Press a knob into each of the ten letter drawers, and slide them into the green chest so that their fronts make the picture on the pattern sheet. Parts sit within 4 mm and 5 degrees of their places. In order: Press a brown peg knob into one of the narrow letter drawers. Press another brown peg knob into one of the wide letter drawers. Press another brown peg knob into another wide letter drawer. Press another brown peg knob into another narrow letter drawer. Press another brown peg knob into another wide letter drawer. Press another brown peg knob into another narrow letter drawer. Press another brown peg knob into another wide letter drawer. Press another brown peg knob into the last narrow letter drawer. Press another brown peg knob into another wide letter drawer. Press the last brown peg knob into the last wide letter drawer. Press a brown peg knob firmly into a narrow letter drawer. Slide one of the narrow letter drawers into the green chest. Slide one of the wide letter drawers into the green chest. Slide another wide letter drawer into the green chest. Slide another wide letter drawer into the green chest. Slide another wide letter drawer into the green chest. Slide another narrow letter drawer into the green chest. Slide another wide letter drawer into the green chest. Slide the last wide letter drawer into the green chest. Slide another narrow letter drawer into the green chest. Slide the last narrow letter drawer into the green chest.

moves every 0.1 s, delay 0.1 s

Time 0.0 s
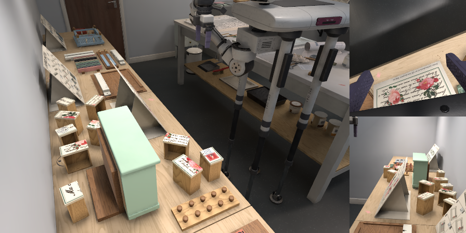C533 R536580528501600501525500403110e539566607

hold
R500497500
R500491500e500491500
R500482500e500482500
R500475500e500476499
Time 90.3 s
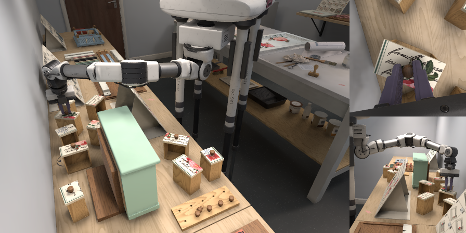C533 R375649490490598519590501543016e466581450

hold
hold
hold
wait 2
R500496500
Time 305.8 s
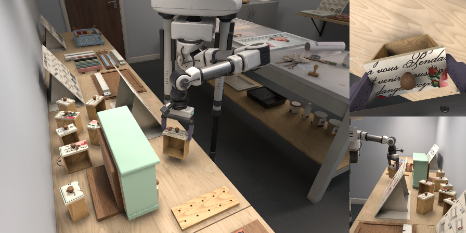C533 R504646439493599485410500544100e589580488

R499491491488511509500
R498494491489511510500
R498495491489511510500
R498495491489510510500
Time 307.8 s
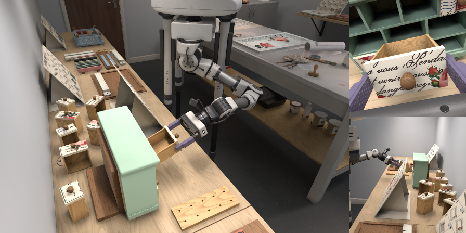C533 R497639425414533462460499592100e600643517

R497501497496504507500
R498501497496503506500
R499501498497503505500
R499500499499502504500
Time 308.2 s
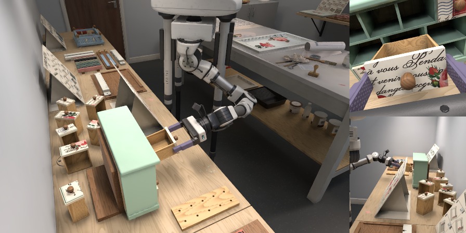C533 R496639424409522466465500594100e595653517

R500500499499501503500
R500500499
hold
hold
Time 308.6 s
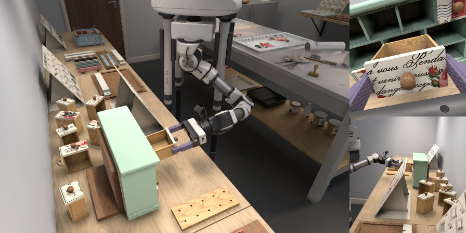C533 R496640423407517467467500594100e592656518

R495500497500501500500
R491500495
R490501495
R493501497
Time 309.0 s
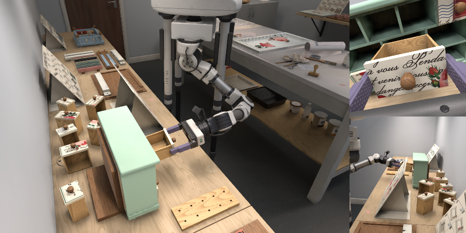C533 R493640422407517468468500595100e592656516

R494501498
R495501498
R497500497
R498499497
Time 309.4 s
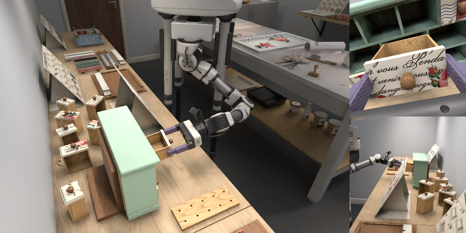C533 R491640421407517468468500595100e591656514

R499498498
R498499498500499501500
R498500499499498502500
R497502500499497504500
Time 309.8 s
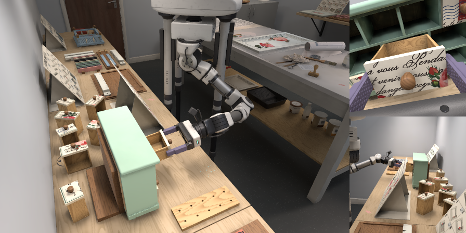C533 R490640420407517468467500595100e591655512

R497503501498497505500
R496504501498496506500
R495504501498496506500
R495504500497496506500
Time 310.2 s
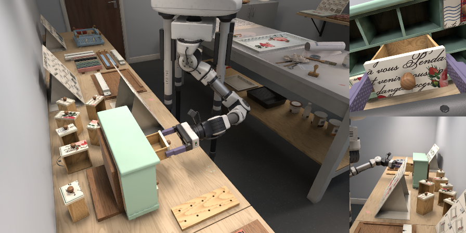C533 R489641421407509463463500593100e588661516

R495505500497497506500
R495505500498497506500
R496504501498498504500
R497503501499498503500
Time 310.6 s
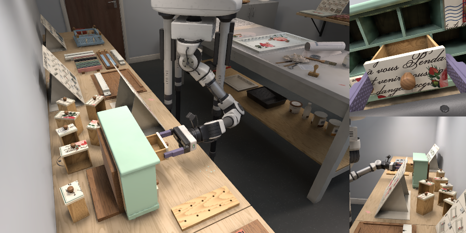C533 R487643421409501459459500591100e583668520

hold
hold
hold
R497500499
R495501498
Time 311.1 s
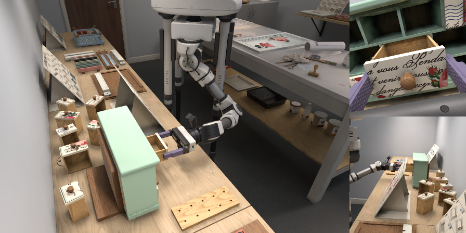C533 R486644421409498458458499591100e581670522

R493501497
R491501496
R488500494
R486500493
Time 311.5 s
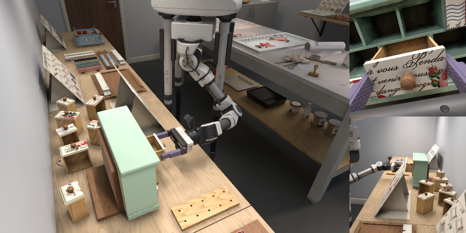C533 R484644420409498458458500591100e580670520

R485500493
R486500493
R487500493
R488500494
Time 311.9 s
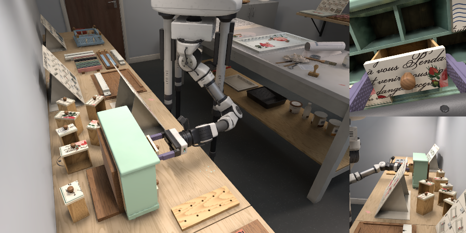C533 R478644417409498458458499591100e579669514

R490500495
R491500497
R493500498
R495500498500500500514
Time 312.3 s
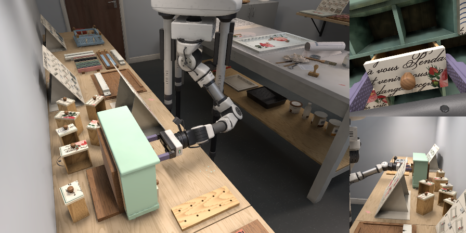C533 R473644415409498458458500591100e578668510

R497500499500500500508
hold
R500500500
hold
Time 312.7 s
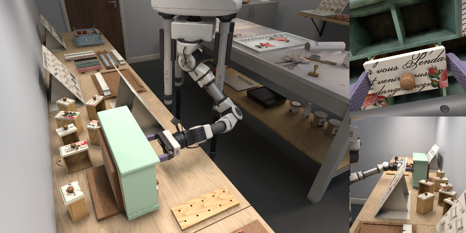C533 R472644414409498458458499591110e577668509

R503500501
R506500503
R509501505
R511501506
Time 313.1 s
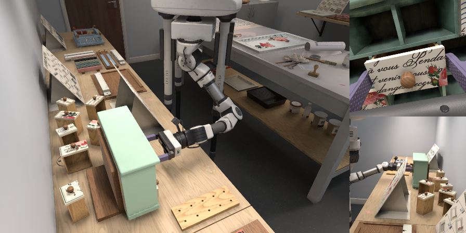C533 R473644415409498458458500591108e578668510

R510500505
R508500503
R504500502
hold
